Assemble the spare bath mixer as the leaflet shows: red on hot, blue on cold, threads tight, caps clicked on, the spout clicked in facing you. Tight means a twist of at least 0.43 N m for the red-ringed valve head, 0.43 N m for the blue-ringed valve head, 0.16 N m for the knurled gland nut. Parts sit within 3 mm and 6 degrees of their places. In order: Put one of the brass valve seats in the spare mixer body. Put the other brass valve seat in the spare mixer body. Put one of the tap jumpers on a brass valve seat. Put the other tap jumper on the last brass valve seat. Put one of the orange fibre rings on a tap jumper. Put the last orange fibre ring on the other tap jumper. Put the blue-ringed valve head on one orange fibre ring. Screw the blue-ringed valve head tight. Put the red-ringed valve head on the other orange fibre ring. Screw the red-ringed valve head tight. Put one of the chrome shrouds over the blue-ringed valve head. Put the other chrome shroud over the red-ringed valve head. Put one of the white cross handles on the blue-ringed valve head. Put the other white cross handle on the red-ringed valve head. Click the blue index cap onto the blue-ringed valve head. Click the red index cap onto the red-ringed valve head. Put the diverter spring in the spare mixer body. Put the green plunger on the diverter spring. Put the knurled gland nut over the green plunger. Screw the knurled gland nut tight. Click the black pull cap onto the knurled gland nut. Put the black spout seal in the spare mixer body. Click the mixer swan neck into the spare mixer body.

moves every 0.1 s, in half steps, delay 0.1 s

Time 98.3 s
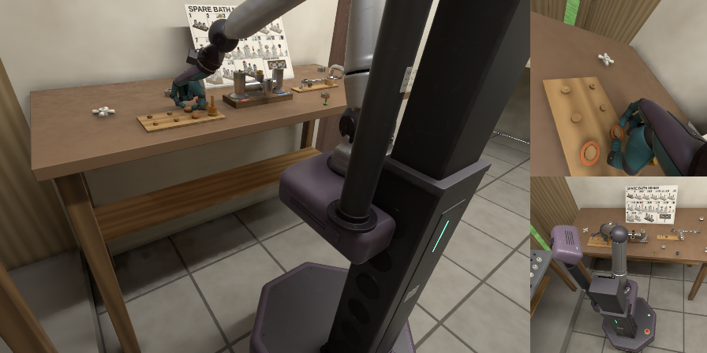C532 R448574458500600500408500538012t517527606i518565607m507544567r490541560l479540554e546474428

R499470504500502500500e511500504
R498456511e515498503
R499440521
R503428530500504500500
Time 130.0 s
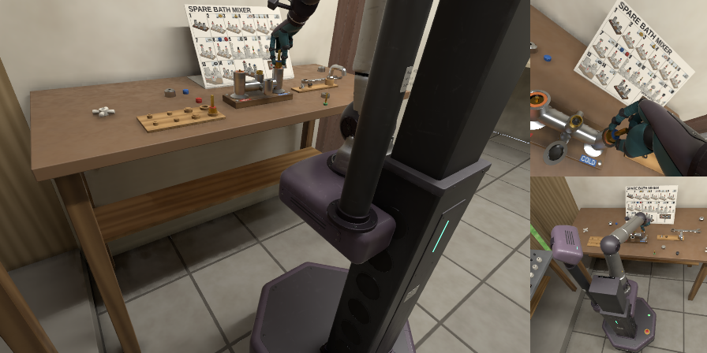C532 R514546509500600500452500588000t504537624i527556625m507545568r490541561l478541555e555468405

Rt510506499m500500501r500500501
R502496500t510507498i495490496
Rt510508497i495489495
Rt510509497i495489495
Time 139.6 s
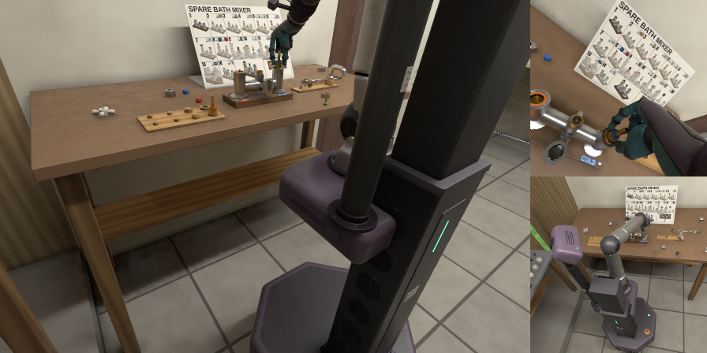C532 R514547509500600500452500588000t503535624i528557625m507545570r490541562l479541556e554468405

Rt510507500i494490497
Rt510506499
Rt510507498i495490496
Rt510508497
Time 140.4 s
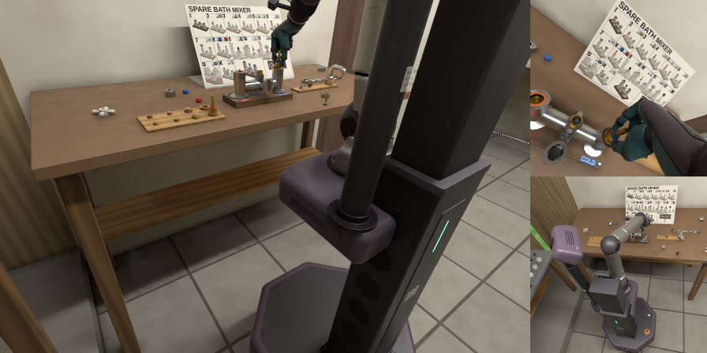C532 R514547509500600501452499588005t511532624i519559626m507545570r490541562l479541556e554468405

hold
Rt503500500i499501500
Rt502497500i499504500
Rt502496500i500505500
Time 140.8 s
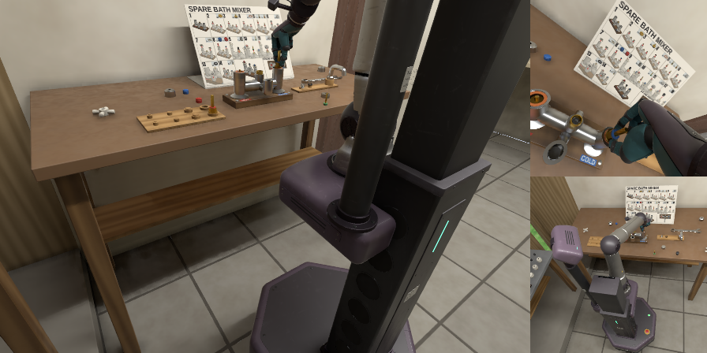C532 R514547509500600500452500588008t515530624i515560626m507545570r490541562l479541556e554468405

Rt497497499i503503499
Rt491500500i508500500
Rt487505500i512496500
Rt488507500i511494500
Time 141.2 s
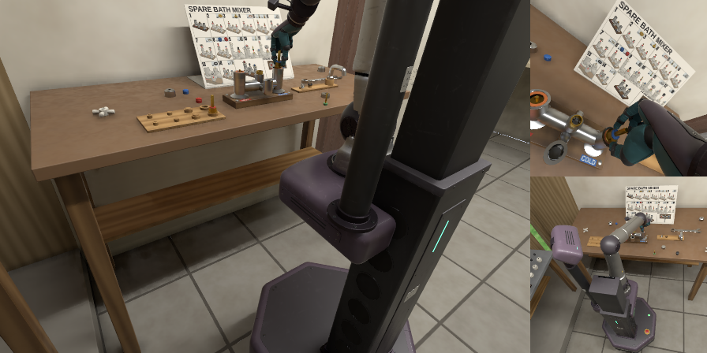C532 R514547509500600500452500588010t508528624i523563626m507545570r490541562l479541556e554468405

Rt495508499i505492499
Rt504510499i498490498
Rt509512499i493487497
Rt511508500
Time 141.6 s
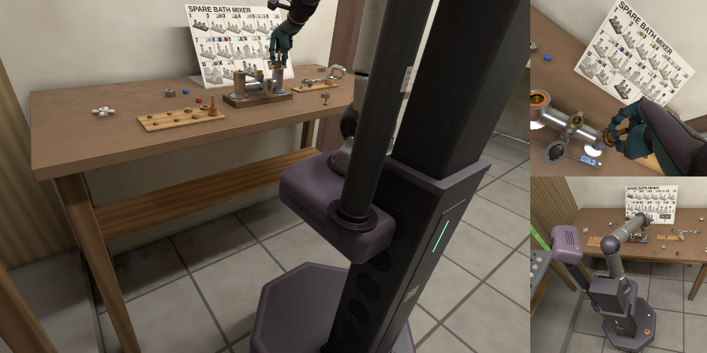C532 R514547509500600500452500588000t504537624i528556625m507545570r490541562l479541556e554468405

Rt510506499i495490496
Ri495490496
Rt510508497i495490495
Rt510509497i494490495
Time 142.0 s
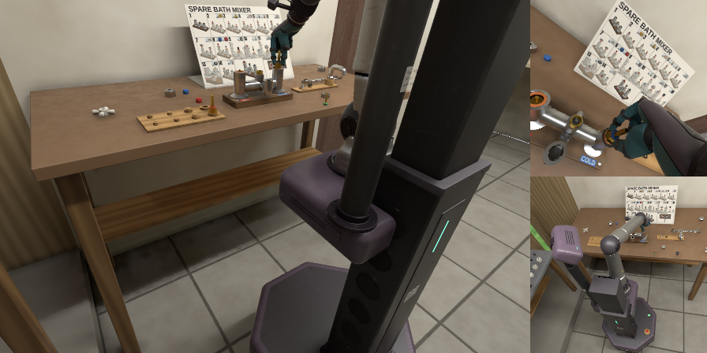C532 R514546509500600501452499588001t507535624i525557626m507545570r490541562l479541556e554468405

Rt510510496
Rt510511496i496488495
Rt509512496i497487496
Rt509513496
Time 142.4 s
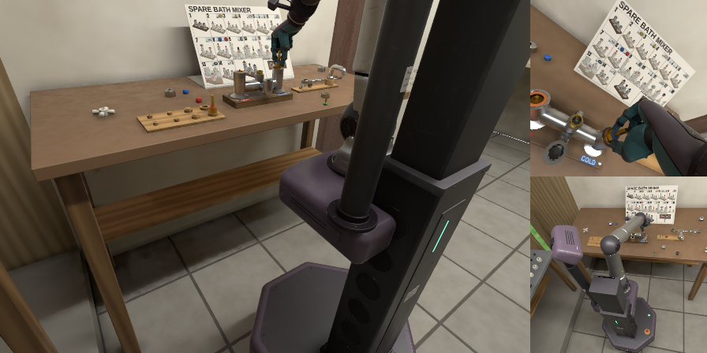C532 R514547509500600500452500588005t512532624i518559626m507545570r490541562l479541556e554468405

Rt504500500i498500500
Rt503498500i500503500
Rt502496499i500504499
Rt499497499i501503499
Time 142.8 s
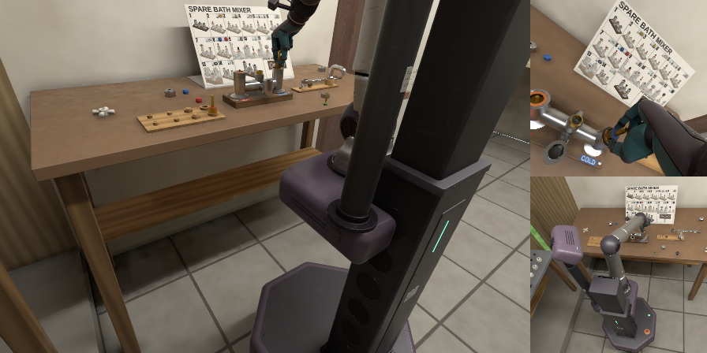C532 R514547509500600500452500588010t517528624i516562626m507545570r490541562l479541556e554468405

Rt493499500i506501500
R502496500t487503500i510498500
Rt486506500i512494500
Rt492508500i508493500
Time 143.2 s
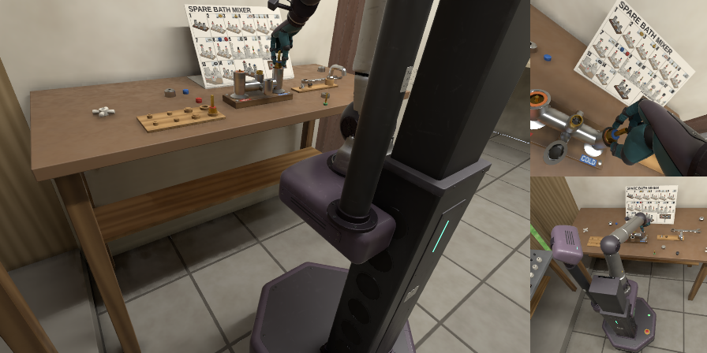C532 R514547509500600500452500588010t507528624i524562626m507545570r490541562l479541556e554468405

Rt501509500i501491499
Rt508512499i495488497
Rt510512498i493487496
Rt510506499i494490496
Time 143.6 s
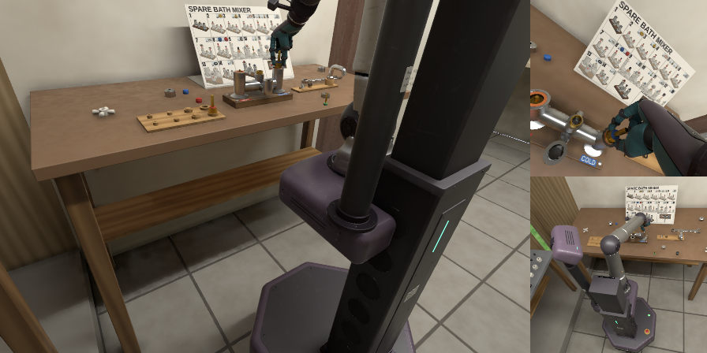C532 R514547509500600500452500588000t505537624i528555626m507545570r490541562l479541556e554468405

Rt510506499
Rt510507498i494490495
Rt510508497
Rt511509496i495489495
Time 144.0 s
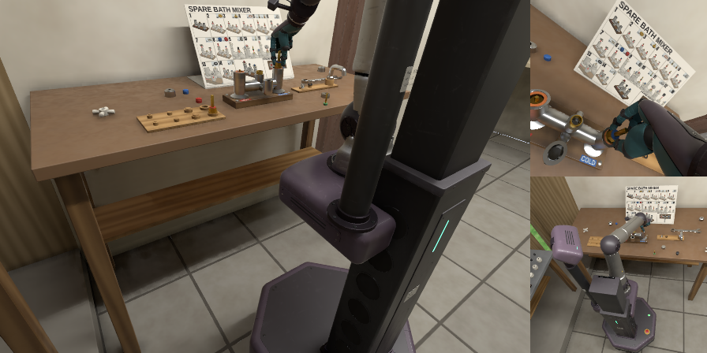C532 R514547509500600501452499588001t507534624i524557626m507545570r490541562l479541556e554468405

Ri496489495
Rt510512496i496488495
Rt509513496
hold
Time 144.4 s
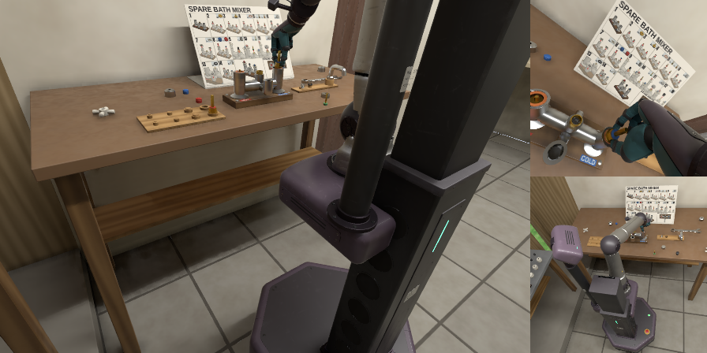C532 R514547509500600500452500588005t512531624i518559626m507545570r490541562l479541556e554468405

Rt504499500i498501500
Rt503496500i498504500
Rt501496500i498504500
Rt495498500i503503500
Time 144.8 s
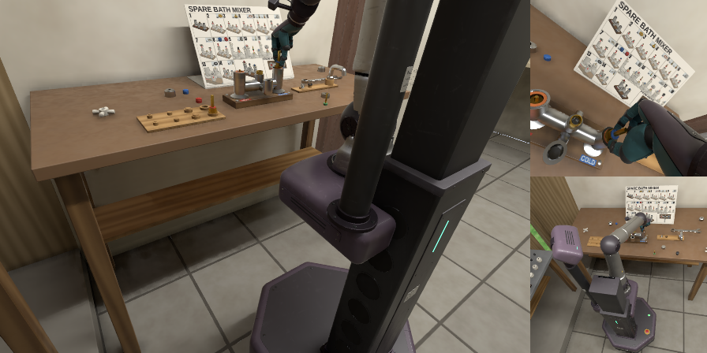C532 R514546509500600501452499588010t516528624i516562626m507545570r490541562l479541556e555468405

Rt489501500i509499500
Rt487505500i513495500
Rt490507499i510493499
Rt497509499i503492499
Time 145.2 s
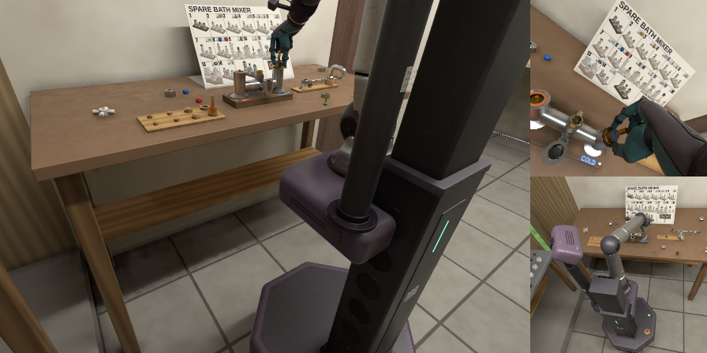C532 R514547509500600501452500588008t505530624i526561626m507545570r490541562l479541556e554468405

Rt505511499i496490498
Rt509512498i493487496
R501496498t510507500i494489497
Rt510506499i495490496
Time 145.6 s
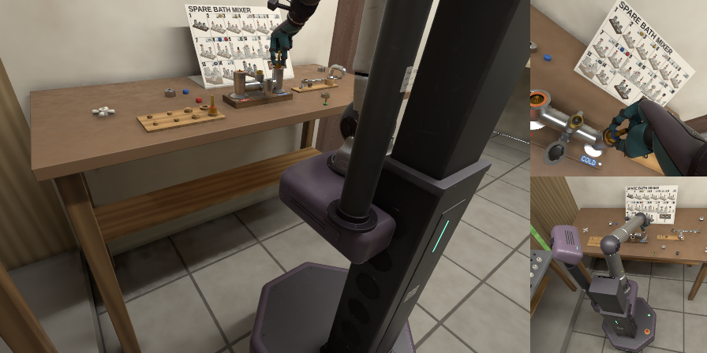C532 R514547509500600500452500588000t504537624i526556626m507545570r490541562l479541556e554468405

Rt510507499
Rt510508497i495489495
Rt511509497i495489495
Rt511509496i495488495
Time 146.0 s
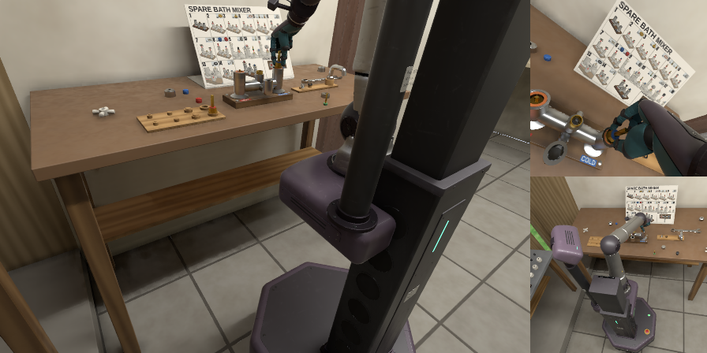C532 R514547509500600501452499588002t508534624i522559626m507545570r490541562l479541556e554468405

Rt511511496i496488495
Rt510512496i497487495
hold
Rt504499500i498500500
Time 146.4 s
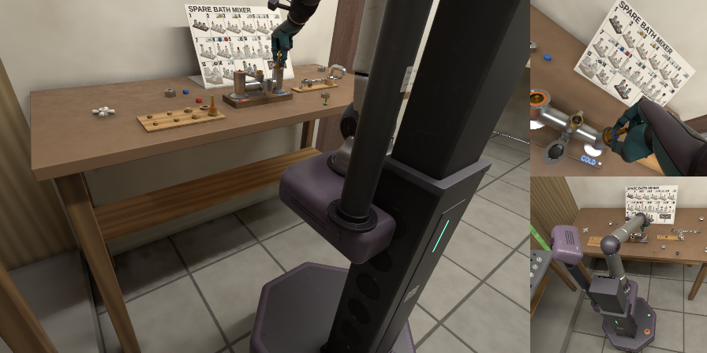C532 R514547509500600500452500588006t513531624i517560626m507545570r490541562l479541556e554468405

Rt503497500i499503500
Rt502496500i499504500
Rt498497499i502503499
Rt492500500i507501500
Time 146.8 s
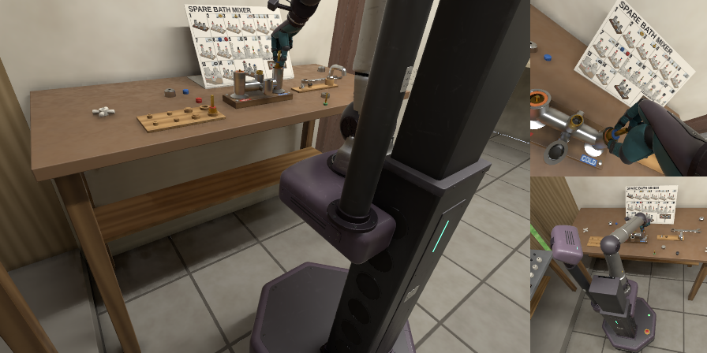C532 R514547509500600500452500588011t516528624i515563626m507545570r490541562l479541556e554468405

Rt487504500i511497500
Rt487506500i511494500
Rt494508499i506493499
Rt502510499i499490498
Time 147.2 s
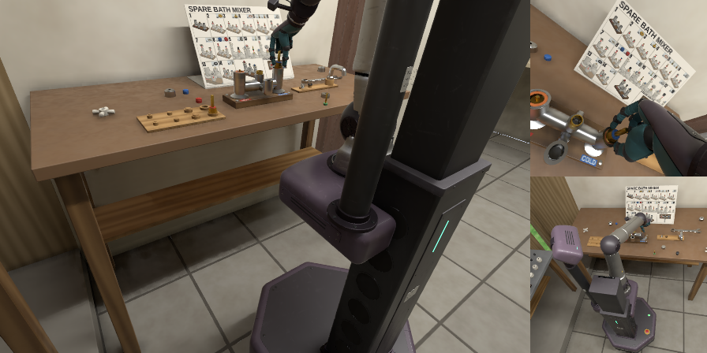C532 R514547509500600500452500588006t502531624i528560626m507545570r490541562l479541556e554468405

Rt509512499i495487497
Rt510511498i494487496
Rt510506499i494490496
Rt510506499
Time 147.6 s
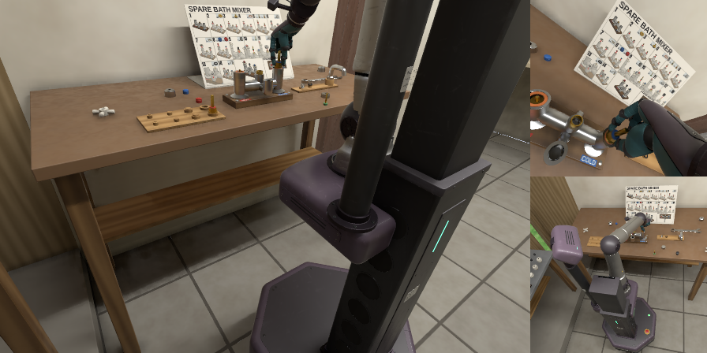C532 R514547509500600500452499588000t504537624i527556626m507545570r490541562l479541556e554468405

Rt511507498
Rt511509497i495489495
Ri495489495
Rt511510496i495488495
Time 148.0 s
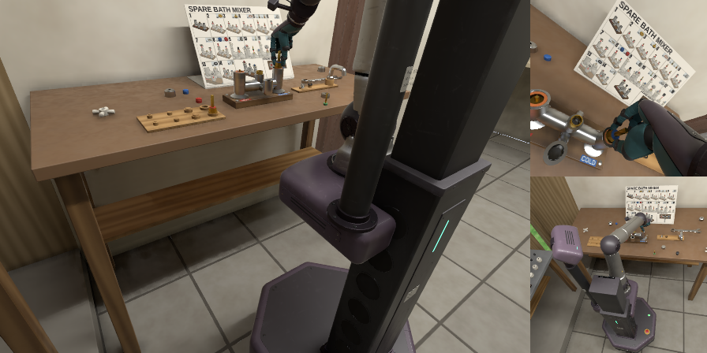C532 R514547509500600501452499588003t508534624i523558626m507545570r490541562l479541556e554468405

Rt510512496i496488495
hold
Ri499487496
Rt503498500i498502500
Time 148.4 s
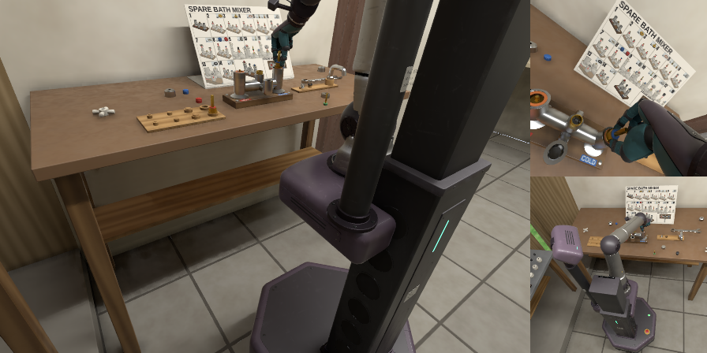C532 R514547509500600500452500588006t514531624i517560626m507545570r490541562l479541556e554468405

Rt503495500i499504500
Rt500496500
Rt494498500i505502500
R502496500t488502500i510498500
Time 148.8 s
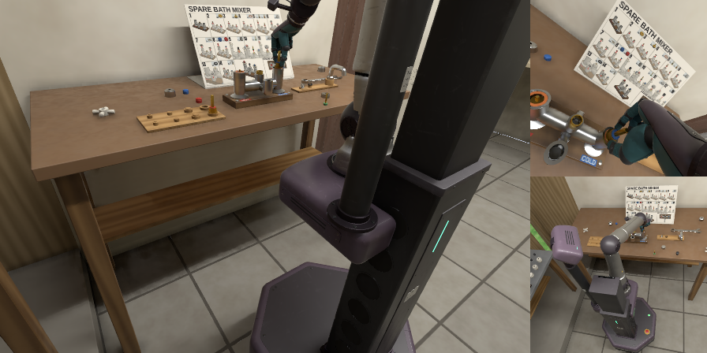C532 R514547509500600501452499588011t516527624i515563626m507545570r490541562l479541556e554468405

Rt487506500i513495500
Rt491507499i509493499
Rt499509499i502492499
Rt506511498i495489497
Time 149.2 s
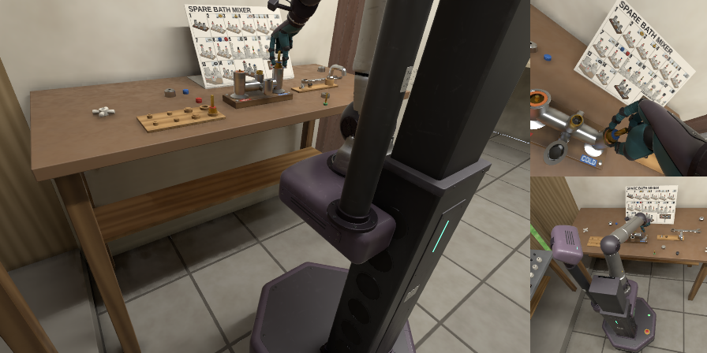C532 R514547509500600500452500588003t502533624i529558625m507545570r490541562l479541556e554468405

Rt510512498i493487496
Rt510507500i494490497
Rt510506499
Rt510507499i495490496
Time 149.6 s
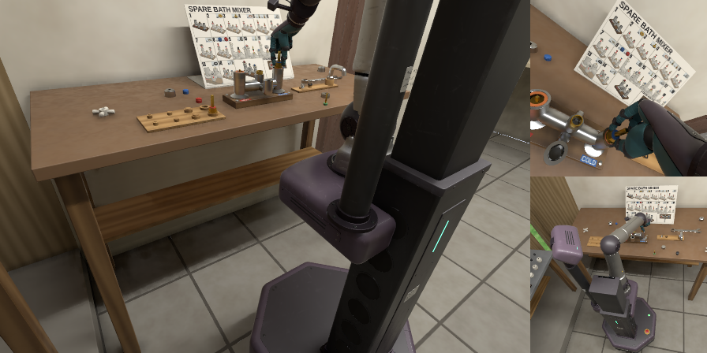C532 R514547509500600501452499588000t505536624i526557626m507545570r490541562l479541556e554468405

Rt510508497i495489495
Rt511509497i495489495
Rt511510496i495488495
Ri496488495
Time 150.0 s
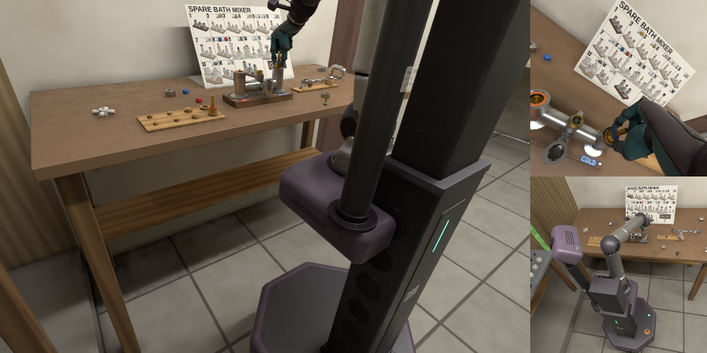C532 R514547509500600501452499588004t509533624i522559626m507545570r490541562l479541556e554468405

Rt509513496i497487495
hold
Rt503499500i498501500
Rt502496500i499504500
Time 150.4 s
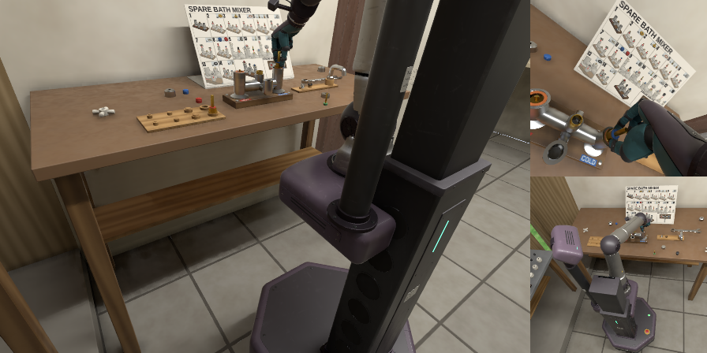C532 R514547509500600500452500588006t515531624i516560626m507545570r490541562l479541556e554468405

Ri499504500
Rt497498499i503503499
Rt491501500i509500500
Rt486504500i512496500
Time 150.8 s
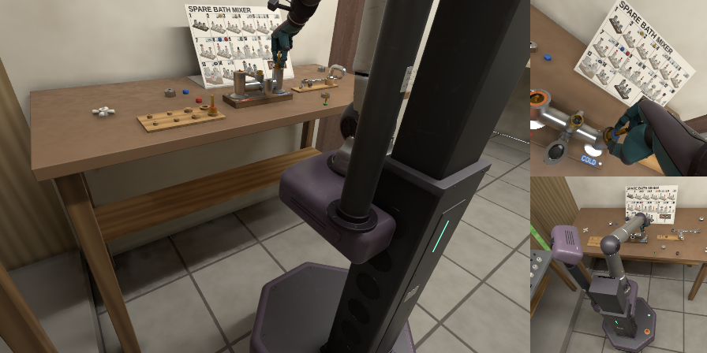C532 R514547509500600500452500588011t514527624i517563625m507545570r490541562l479541556e554468405

Rt488506500i511494500
Rt495508499i504492499
Rt504510499i498490498
Rt510512498i494487496
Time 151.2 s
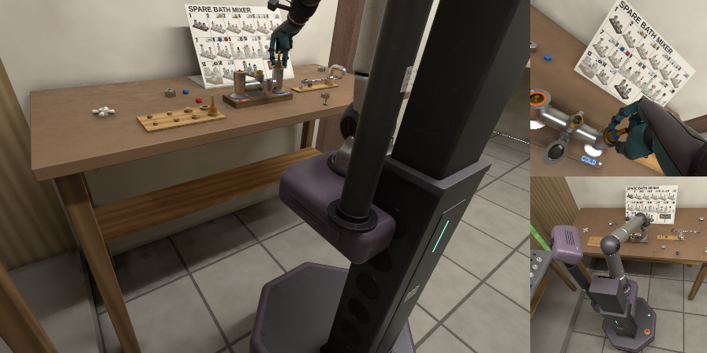C532 R514547509500600500452500588002t502534624i529557625m507545570r490541562l479541556e554468405

Rt511508499i494489497
hold
Rt510506499i494490496
Rt510508498
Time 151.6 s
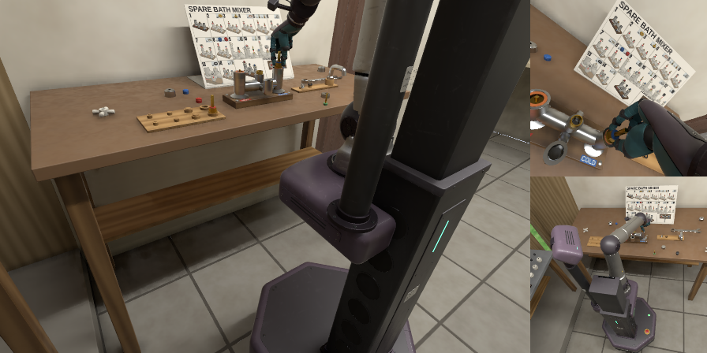C532 R514547509500600501452499588000t506536624i526556626m507545570r490541562l479541556e554468405

Rt510509497i494489495
Rt511510496i495489495
Ri495488495
Rt510512496
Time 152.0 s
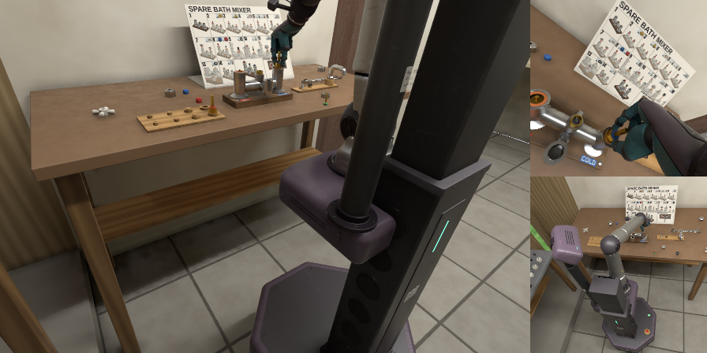C532 R514547509500600501452500588005t511532624i519559626m507545570r490541562l479541556e554468405

hold
Rt504500500i499500500
Rt503498500i499503500
Rt502496499i499505499
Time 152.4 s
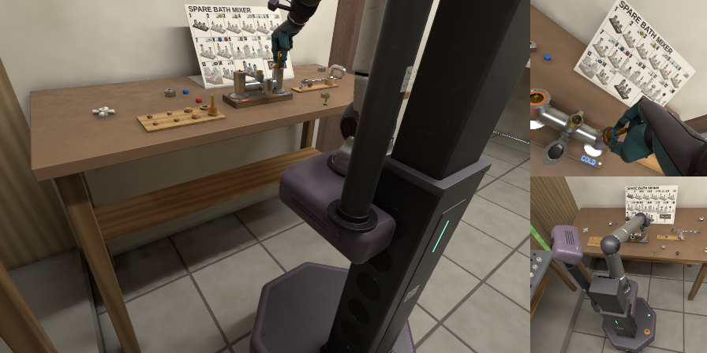C532 R514547509500600500452500588007t515530625i516560626m507545570r490541562l479541556e554468405

Rt499497499i500503499
Rt493499500i506501500
Rt488503500i511497500
Rt487506500i512494500
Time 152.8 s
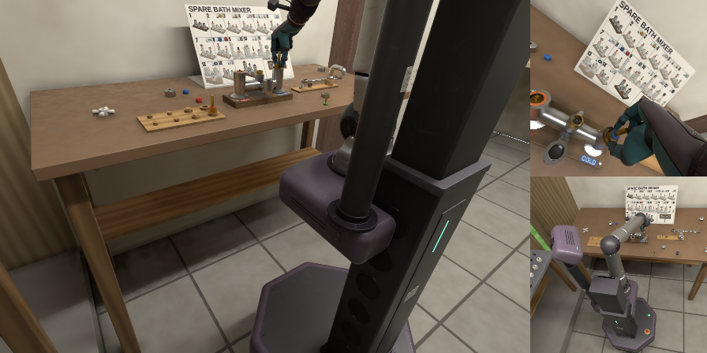C532 R514547509500600500452500588012t512527624i519564626m507545570r490541562l479541556e554468405

Rt492508500i507493500
Rt500509500i500491499
Rt508512499i495488497
Rt510512498i493487496
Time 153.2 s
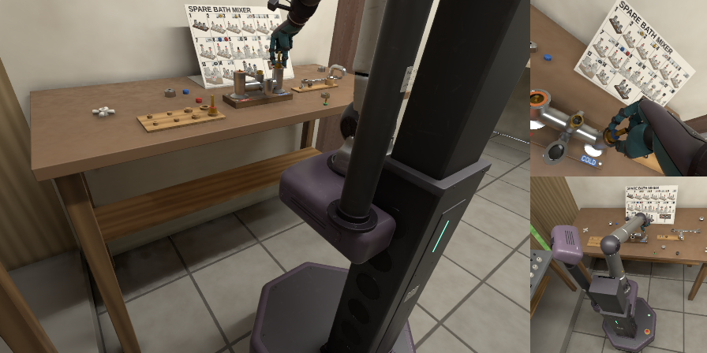C532 R514547509500600500452500588000t503536624i528556626m507545570r490541562l479541556e554468405

Rt510507499i494490497
Rt510506499
Rt510507498i495490495
Rt510508497i495489495
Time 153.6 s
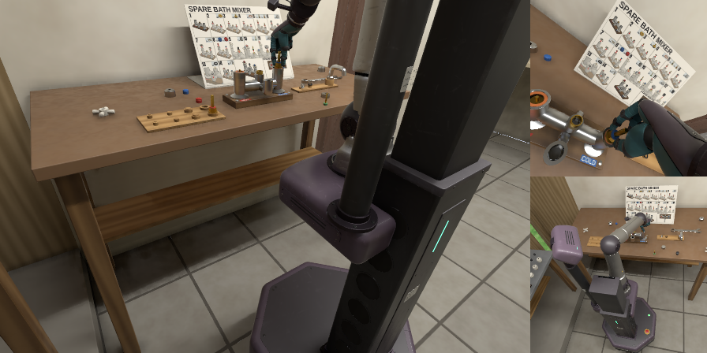C532 R514547509500600501452499588001t506535625i525557627m507545570r490541562l479541556e554468405

Rt511509497i495489495
Rt510511496i495488495
Rt510512496
hold
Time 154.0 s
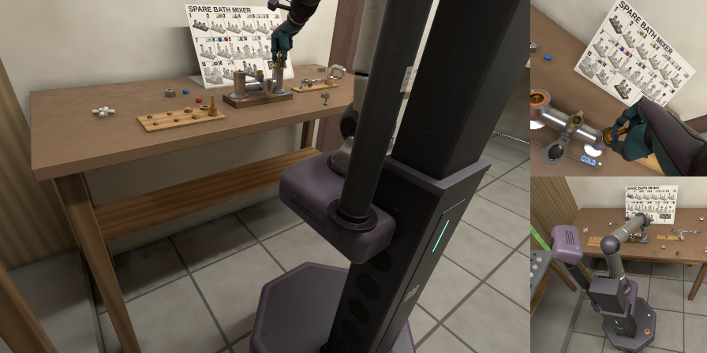C532 R514547509500600500452500588006t513531625i517560626m507545570r490541562l479541556e554468405

hold
Rt503499499i499501499
Rt502496499i499504499
Ri499504500
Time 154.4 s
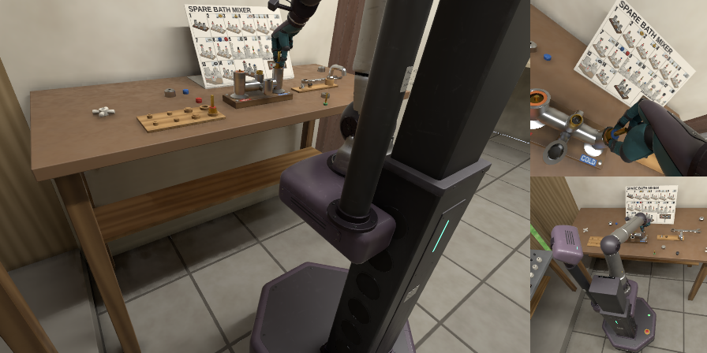C532 R514547509500600500452500588008t515530624i516561626m507545570r490541562l479541556e554468405

Rt496498500i504503500
Rt489501500i509499500
Rt486505500i512495500
Rt489507500i509493500
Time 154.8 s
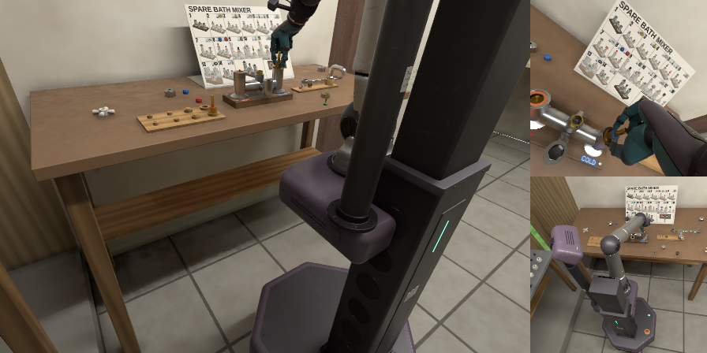C532 R514547509500600501452499588011t509528624i522563625m507545570r490541562l479541556e554468405

Rt497508500i503492499
Rt505511499i497489498
Rt510512498i494487496
Rt511507499i494490497
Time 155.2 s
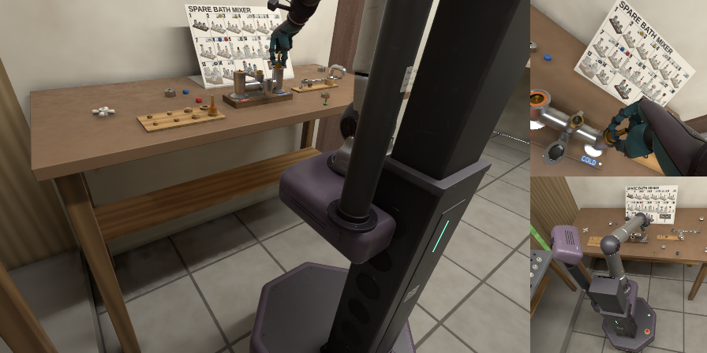C532 R514547509500600500452500588000t504537624i528556626m507545570r490541562l479541556e554468405

hold
Ri494490496
Rt510508497
Rt510509497i495489495
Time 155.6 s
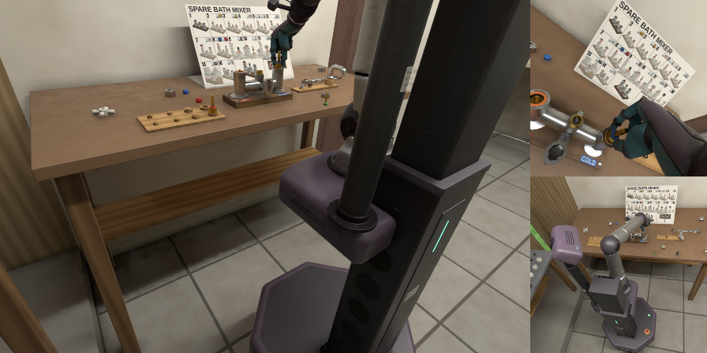C532 R514547509500600501452499588002t507534624i524558626m507545570r490541562l479541556e554468405

Rt510510496i495489495
R501496498t510511496i495488495
hold
Rt508513496
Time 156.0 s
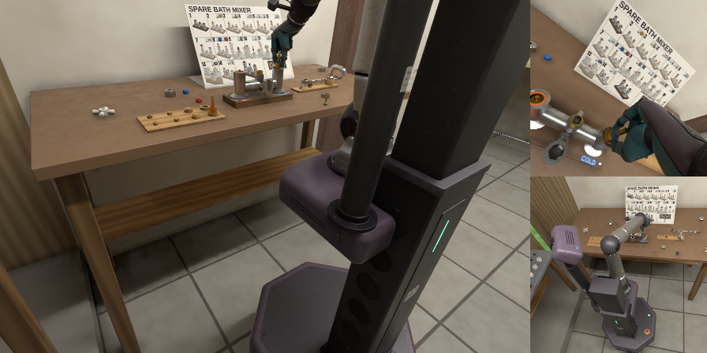C532 R514547509500600500452500588006t513531624i517559626m507545570r490541562l479541556e554468405

Rt503500500i499500500
Rt502497500i499503500
Rt502496500i499504500
Rt498497499i502503499
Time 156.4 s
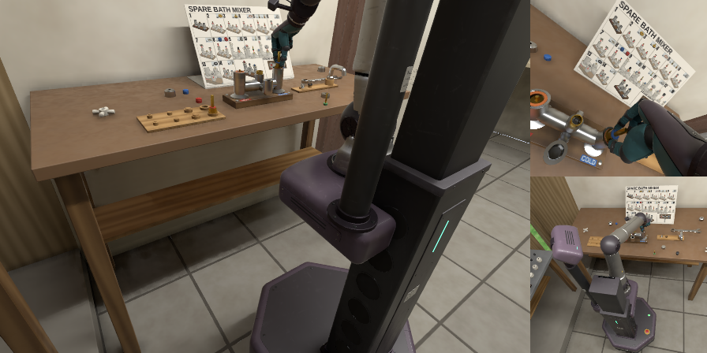C532 R514547509500600501452499588010t516528624i515562626m507545570r490541562l479541556e554468405

Rt492500500i507501500
R502496500t487504500i512497500
Rt487507500i511494500
Rt494508499i506493499
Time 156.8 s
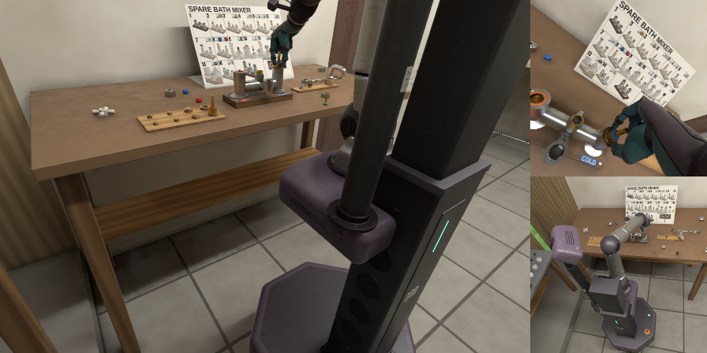C532 R514547509500600500452500588009t506529624i525562626m507545570r490541562l479541556e554468405

Rt502510499i499491498
Rt509512499i495488497
Rt509511498i493487496
Rt510506499i494490497
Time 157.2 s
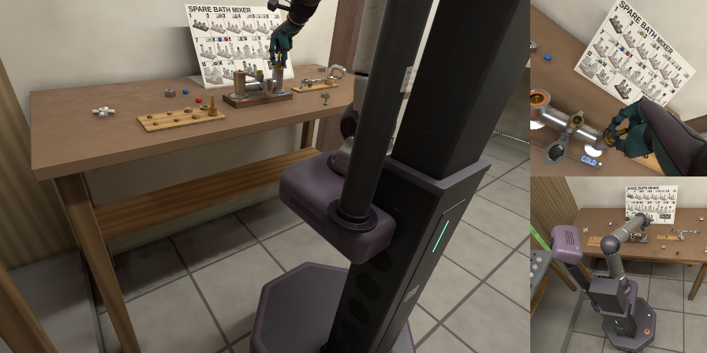C532 R514547509500600501452500588000t504537624i527556626m507545570r490541562l479541556e554468405

Rt510506499
Rt511507498i495490496
Ri495489495
Rt511510497i495489495
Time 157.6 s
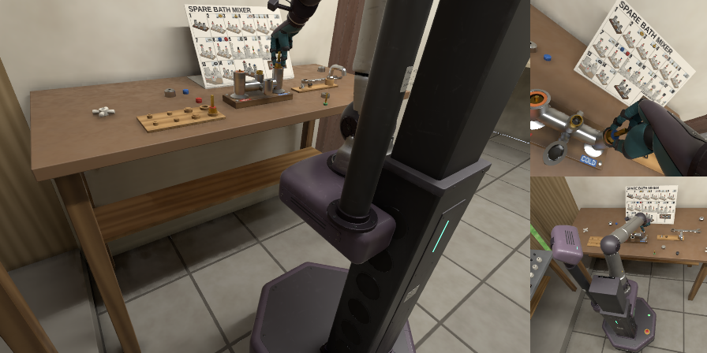C532 R514547509500600501452499588003t508533624i523558626m507545570r490541562l479541556e554468405

Rt510511496i496488495
Rt510512495i497488495
hold
hold
